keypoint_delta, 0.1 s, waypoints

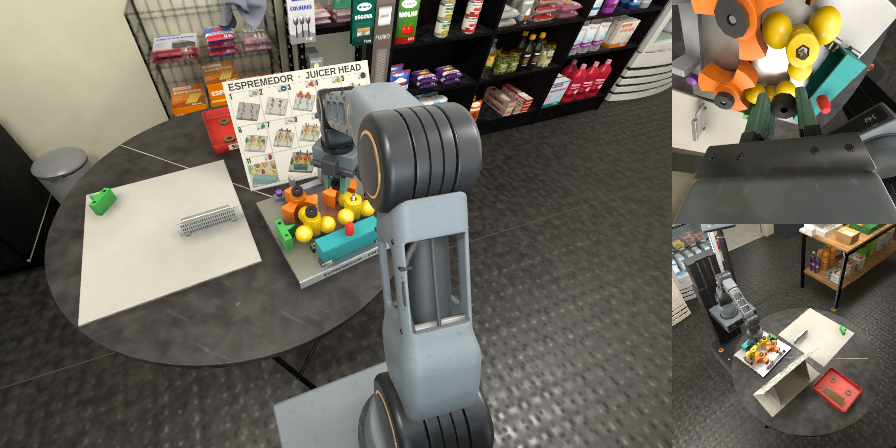R 3 503 569, 0 100 0, 90 0 -43, 28. Base. Head -20 49. Camera 665, 0 75 66, 100 0 0

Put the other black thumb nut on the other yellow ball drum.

R526501509525499485476499515 B500500500 E496499
